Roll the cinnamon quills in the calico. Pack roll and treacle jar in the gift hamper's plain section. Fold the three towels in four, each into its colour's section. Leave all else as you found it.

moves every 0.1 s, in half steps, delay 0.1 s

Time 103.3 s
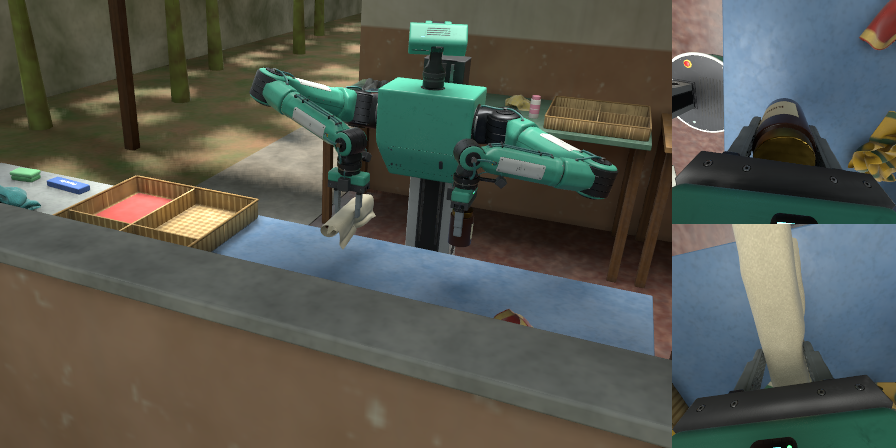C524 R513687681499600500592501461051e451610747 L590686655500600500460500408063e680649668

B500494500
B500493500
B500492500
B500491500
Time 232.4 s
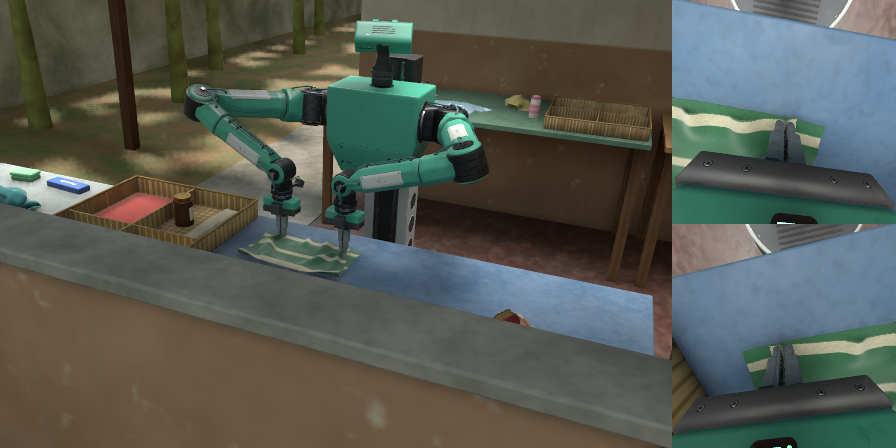C524 R462724721500600500591500459016e394629770 L512724698500600500591501458010e592638662

R493498506 L512500497
R491500506500500500508 L512498497500500500508
R491500506 L510500498
R491498506500500500508 L510500498500500500508
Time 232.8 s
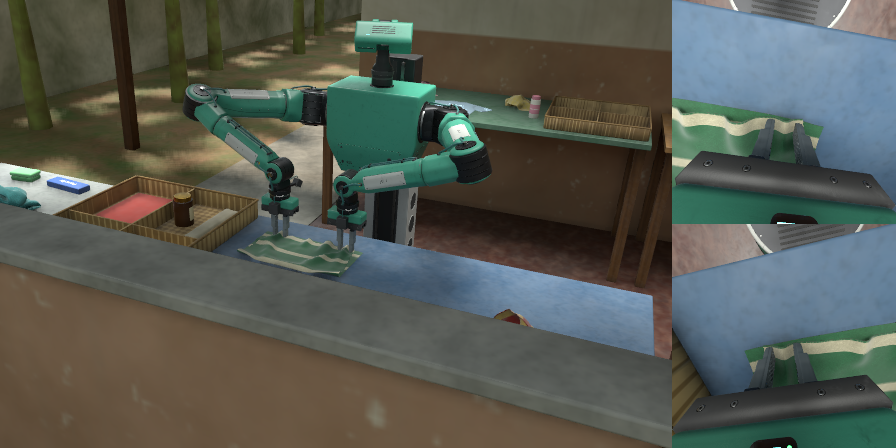C524 R460724722501600500591499459026e393630772 L514724697500600500591501458027e595638662

R491498504 L510500498
R493500504500500500508 L512500497500500500508
R493500506 L511500496
R493500506500500502508 L511502496500500500508
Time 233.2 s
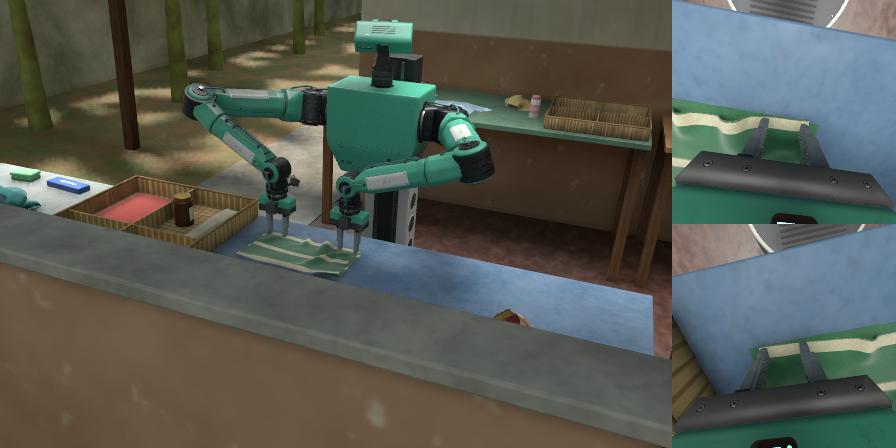C524 R459724723501600500591499459042e392630774 L516724696500600500591501458042e597638662

R491500506 L510500498
R493500504 L510500498
R495500503
hold
